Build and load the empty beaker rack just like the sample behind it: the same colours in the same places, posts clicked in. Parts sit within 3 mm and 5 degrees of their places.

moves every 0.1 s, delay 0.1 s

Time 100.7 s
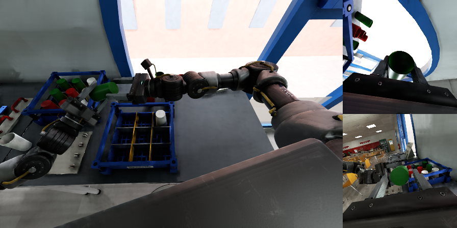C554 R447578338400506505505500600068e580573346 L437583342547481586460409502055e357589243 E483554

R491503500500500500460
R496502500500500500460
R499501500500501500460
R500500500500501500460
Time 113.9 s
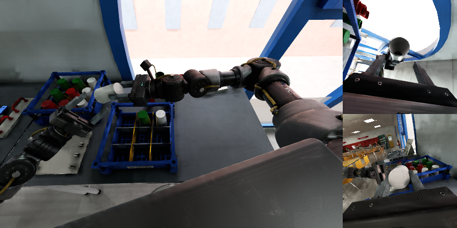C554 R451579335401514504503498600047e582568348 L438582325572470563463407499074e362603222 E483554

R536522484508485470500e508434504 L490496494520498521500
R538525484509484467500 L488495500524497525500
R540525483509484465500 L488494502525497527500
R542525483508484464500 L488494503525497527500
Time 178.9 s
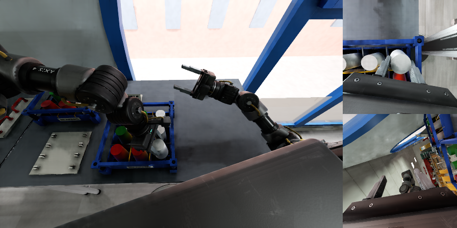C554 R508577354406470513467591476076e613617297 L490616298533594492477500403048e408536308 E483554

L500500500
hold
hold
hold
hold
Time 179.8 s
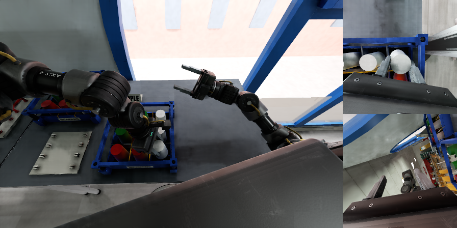C554 R508577354406470513467591476076e613617297 L490621299532595495478503403048e409539309 E483554

L499518500
L500512500
L500505500
hold
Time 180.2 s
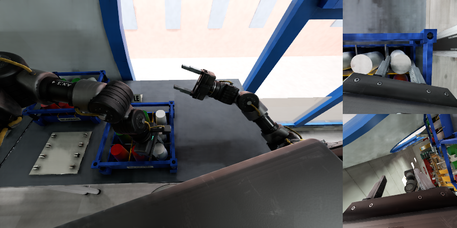C554 R508577354406470513467591476076e613617297 L490627299532595496478503402048e410545309 E483554

hold
hold
L500503500500500500514
L500503500501500500512
hold
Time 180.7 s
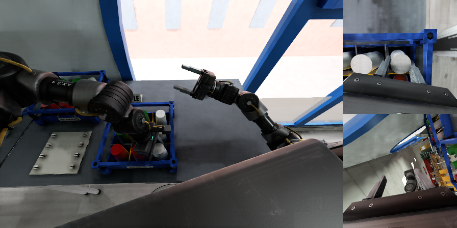C554 R508577354406470513467591476076e613617297 L490627299532595496479503402048e409545310 E483554

L501501499500500500500
L500499499
hold
L499498500
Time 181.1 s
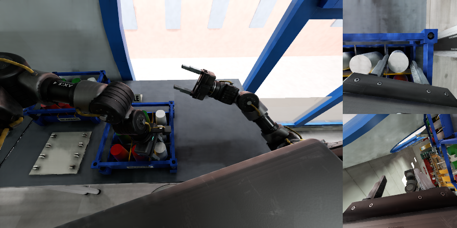C554 R508577354406470513467591476076e613617297 L490628299532595496479503402060e410546310 E483554

L500488501
L499476501
L492470501
L481469501
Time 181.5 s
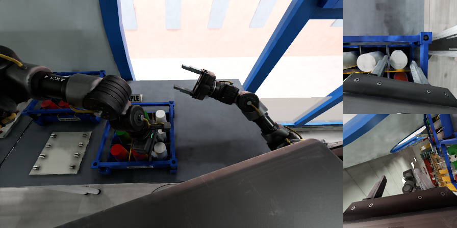C554 R508577354406470513467591476076e613617297 L490621299532595496478503402060e409541309 E483554

L465473502e463475482
L451479503e450478473
L443481504e444484466
L440481503e444488460
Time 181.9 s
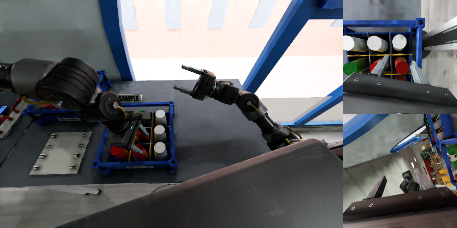C554 R508577354406470513467591476076e613616297 L473610300532595496479503402060e394531302 E483554

L441481503e449488457
L442482503
L444482503
L451485502
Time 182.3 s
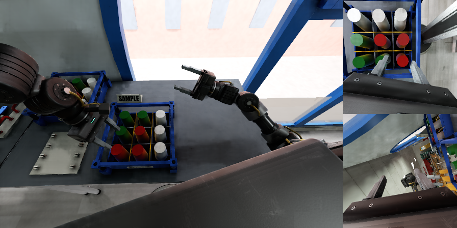C554 R508578354406470513467591476076e613617297 L448602302532595496479503402060e371526283 E483554

L463489501
L475492501
L489496501
L497498501
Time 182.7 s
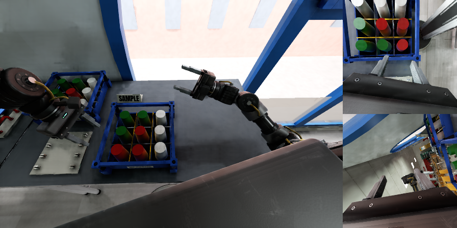C554 R508578354406470513467591476076e613617297 L434598302533594496479503402060e361525270 E483554

R500500500 L500500501
hold
hold
hold
L507495500500502500508
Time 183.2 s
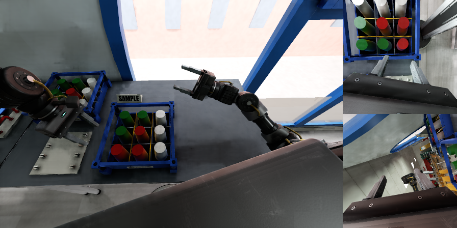C554 R508578354406470513467591476076e613617297 L433598302532595496478503402060e361524269 E483554

L515492500500504500500
L528499499500507500500
L539510498499510500500e526499533
L548517498499513500500
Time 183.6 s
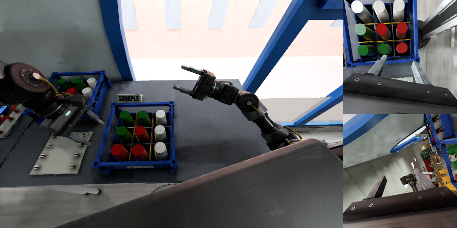C554 R508578354406470513467591476076e613617297 L440596302532595494473503404068e365523275 E483554

L553519498499514500500
L555519497499515500500
L554517496499514499500
L555517495499514499500
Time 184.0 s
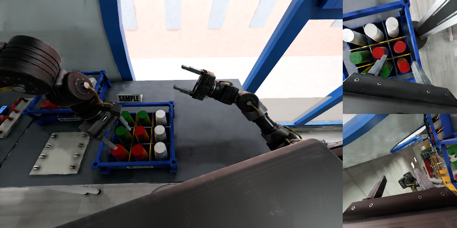C554 R508578354406470513467591476076e613617297 L461604301529595486454501411068e383526293 E483554

L552518496499514499500e554510531
L546517497500513500500
L539515498500510500500
L525515499500506499500
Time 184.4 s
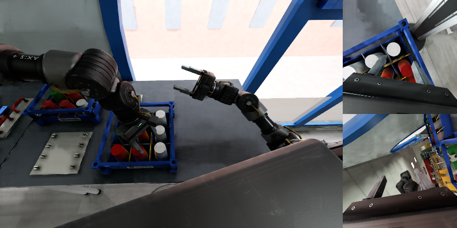C554 R508578354406470513467591476076e613617296 L484612299526594479436500423068e406531307 E483554

L512515500500503499500
L503510500
hold
hold
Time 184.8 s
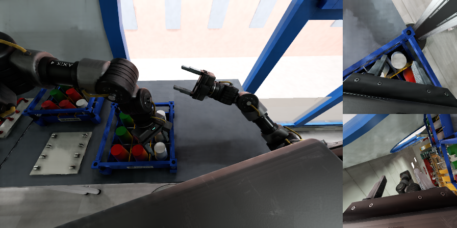C554 R508578354406470513467591476076e613617296 L491618299525594477432500427068e414535310 E483554

hold
L501511500
L501523501
L500527501
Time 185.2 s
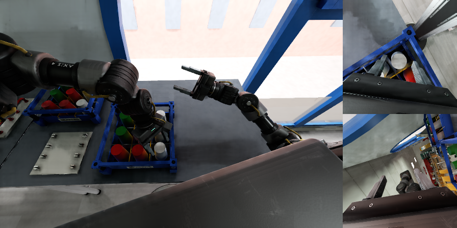C554 R508578354406470513467591476076e613617297 L491620299525594477432500427068e414537311 E483554

L499522501500501500460
L499514501500500500460
L500507500500500500460
L499502500501500500460
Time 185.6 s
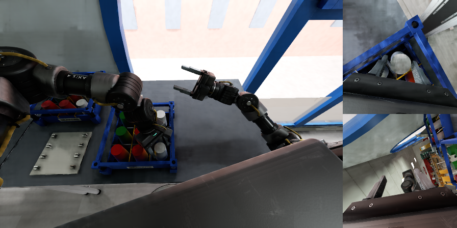C554 R508578354406470513467591476076e613617296 L491629300525594476432500427057e415544311 E483554

L499501500501500500490
L500501500500500500490
L500501500500500501490
hold
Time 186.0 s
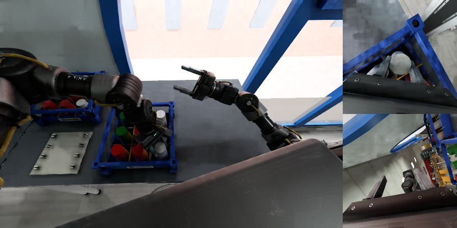C554 R508578354406470513467591476076e613617297 L491629300525594477432500427047e415544311 E483554

L500501500500500500500
hold
hold
L499498499
L499496498
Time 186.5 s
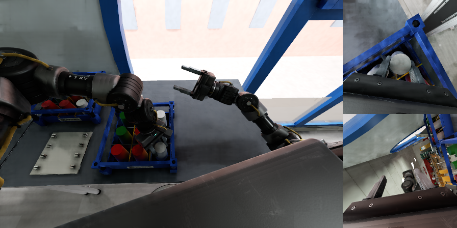C554 R508578354406470513467591476076e613617297 L491629300525594477431500427047e416544311 E483554

L498496496
L497498494
L498501496
L499503499
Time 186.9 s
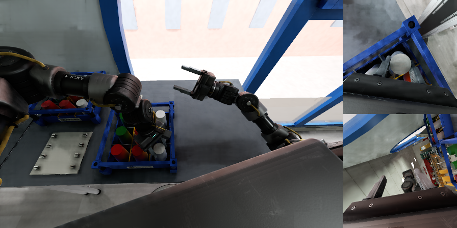C554 R508578354406470513467591476076e613617297 L490628298525594477432500427047e415543311 E483554

L500504500
L501503500
hold
L500502500
hold
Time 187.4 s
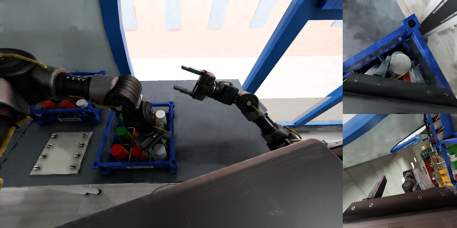C554 R508578354406470513467591476076e613617297 L490629298525594477431500427047e415544311 E483554

hold
L500502500500500500514
L500502500500500500513
hold
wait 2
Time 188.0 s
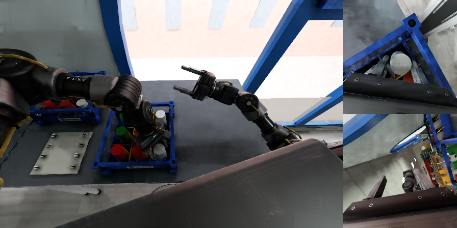C554 R508578354406470513467591476076e613617297 L490630298525594477431500427061e415545311 E483554

L500500499
hold
hold
L500493500
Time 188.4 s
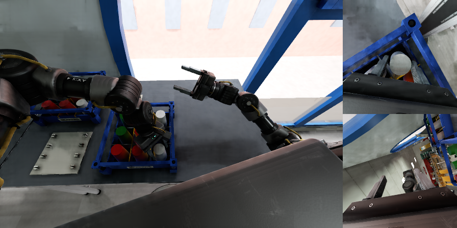C554 R508578354406470513467591476076e613617297 L490630298525594477431500427060e415545311 E483554

L499481500
L494471500
L486467500
L471469500
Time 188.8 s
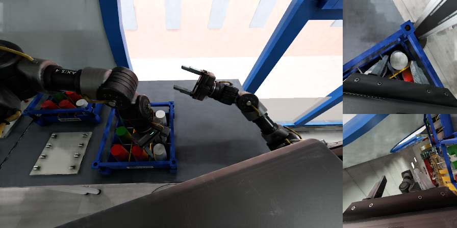C554 R508578354406470513467591476076e613617297 L488621298525594477432500427060e413540310 E483554

L454474501
L443478502
L440480503e448479468
L441480503
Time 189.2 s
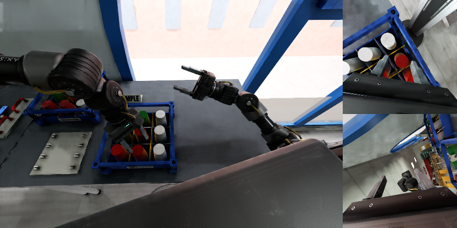C554 R508578354406470513467591476076e613617296 L469610299525594477432501427060e396530302 E483554

L442480502
L445481502
L449483502
L458487502
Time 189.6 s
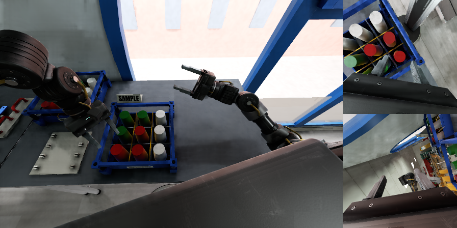C554 R508578354406470513467591476076e613617297 L444601300525594477432501427060e376523287 E483554

L470491502
L483495501
L493498500
hold
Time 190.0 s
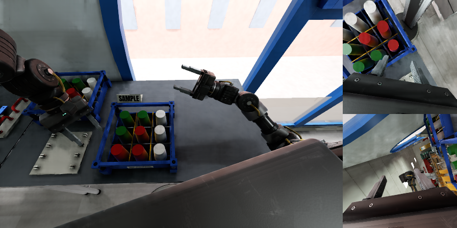C554 R508578354406470513467591476076e613617297 L433598301525594477432500427060e369520278 E483554

L500500501
hold
hold
hold
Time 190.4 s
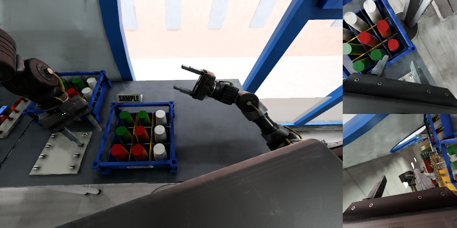C554 R508578354406470513467591476076e613617297 L433598301525594477431500427060e369520278 E483554

hold
hold
hold
hold
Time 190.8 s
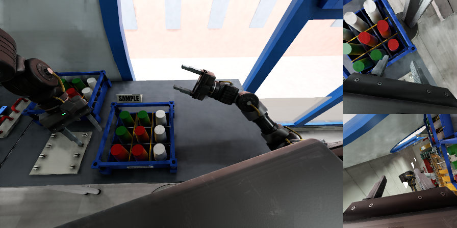C554 R508578354406470513467591476076e613617297 L433598301525594477431500427060e369520278 E483554

hold
hold
hold
hold
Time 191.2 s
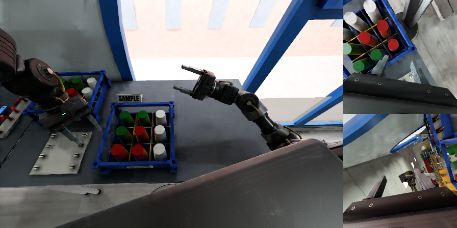C554 R508578354406470513467591476076e613617297 L433598301525594477431500427060e369520278 E483554

done
